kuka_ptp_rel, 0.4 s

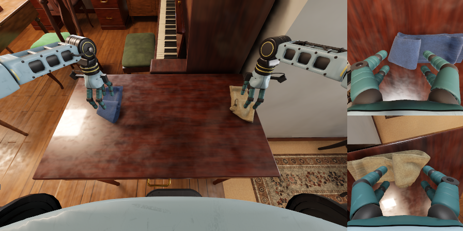R joints 96 46 -115 71 105 -81 -149, 518 -330 204, -19 0 -98, -97 17 19, 71, tips 19 -43 131, 19 44 131, -19 44 131, -19 -44 131. L joints 89 45 -104 72 -81 87 22, 515 306 205, -21 1 -98, 97 -7 -21, 71, tips 19 43 130, 19 -44 131, -19 -44 130, -19 44 131. Torso joints 689. Base. Head 0 58. Camera 123 0 704, 53 0 -85, 0 -100 0

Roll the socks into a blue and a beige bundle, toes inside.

R: PTP_REL {A1 4.99, A2 13.39, A3 -2.35, A4 23.98, A5 -16.96, A6 9.78, A7 17.45}
R: GRIP(70.3)
L: PTP_REL {A1 1.58, A2 14.70, A3 -0.29, A4 23.38, A5 -11.75, A6 -12.25, A7 8.32}
L: GRIP(69.7)
L: SET_thumb({thumb_x -0.1, thumb_y -0.2, thumb_z 1.0})
L: SET_middle({middle_x 0.0, middle_y 0.1, middle_z 1.0})
